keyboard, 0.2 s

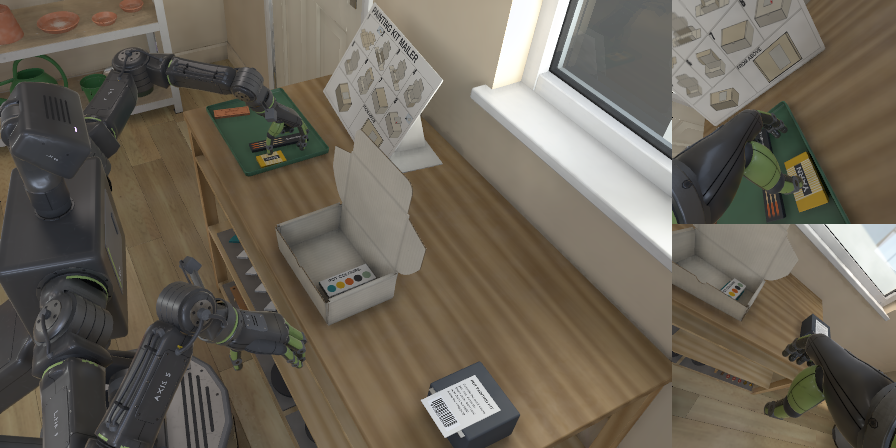R -99 890 571, 0 100 0, 94 0 34, 78, tips 15 1 124, 21 93 126, 4 93 126, -12 94 122, -27 93 108. L -110 1008 1283, -9 99 -5, -88 -10 -46, 72, tips 15 -3 124, 24 -91 126, 6 -90 126, -10 -40 66, -21 -39 60. Base. Camera 1843, 2 71 70, 100 -2 0

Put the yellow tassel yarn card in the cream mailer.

L> a11 r8 s6 i1 e1 l1
